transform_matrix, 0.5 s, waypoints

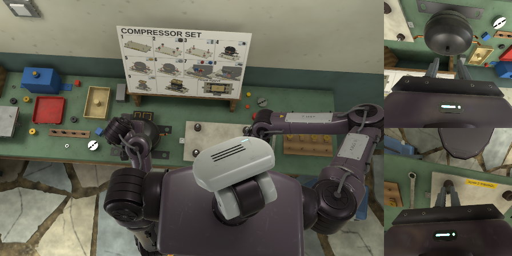R 317 -120 60, 0 1 -100, -26 97 1, 11. L 359 310 211, 41 0 -91, 0 100 0, 44. Base. Camera -20 76 1339, 32 2 -95, 6 -100 0
right matrix: -0.966 -0.258 0.002 0.317 -0.258 0.966 0.006 -0.120 -0.004 0.005 -1.000 0.060; gripper: 0.011
left matrix: -0.914 -0.002 0.406 0.359 -0.002 1.000 -0.001 0.310 -0.406 -0.002 -0.914 0.211; gripper: 0.044
base: 0.000 0.000 0.000

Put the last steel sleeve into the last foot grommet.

right matrix: -0.966 -0.259 0.000 0.316 -0.259 0.966 0.006 -0.121 -0.001 0.006 -1.000 0.058; gripper: 0.038
left matrix: -0.914 -0.002 0.406 0.359 -0.003 1.000 -0.001 0.310 -0.406 -0.002 -0.914 0.211
